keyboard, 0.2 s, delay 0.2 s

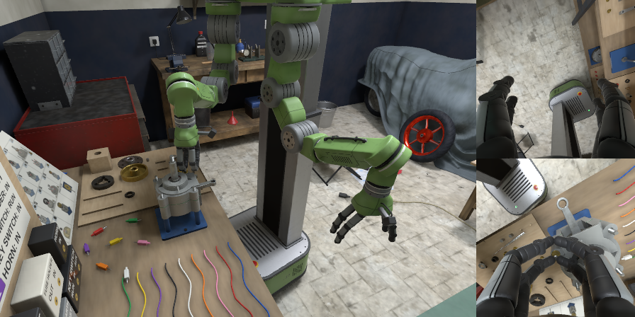R -157 481 735, 0 100 0, -5 0 -100, 0, tips 18 -9 145, 18 5 144, -18 9 145, -18 -9 145. L 340 575 535, 0 100 0, -100 0 -3, 126, tips 18 74 147, 18 -74 147, -18 -74 147, -18 74 147. Base. Camera 645, 0 52 85, 100 1 0

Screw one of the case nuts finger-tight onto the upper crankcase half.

R> z16 middle 0 1 0 ring 0 1 0
